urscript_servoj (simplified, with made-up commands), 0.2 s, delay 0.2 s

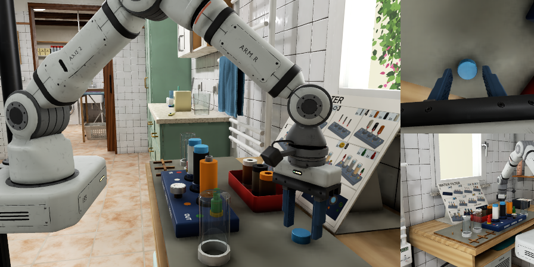R joints 23 46 84 0 50 -57, 633 -240 41, 0 0 -100, -56 83 0, 49. Torso joints 455. Base. Camera 421 -761 309, 4 98 -18, 100 -4 0
servoj([0.3964, 0.8062, 1.4693, -0.0016, 0.8652, -0.9958])
rq_move(142)
set_torso([0.455])
set_base([0.000, 0.000, 0.0000])

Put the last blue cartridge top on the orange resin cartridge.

servoj([0.3963, 0.8291, 1.4718, -0.0016, 0.8400, -0.9957])
set_base([0.000, 0.000, -0.0001])
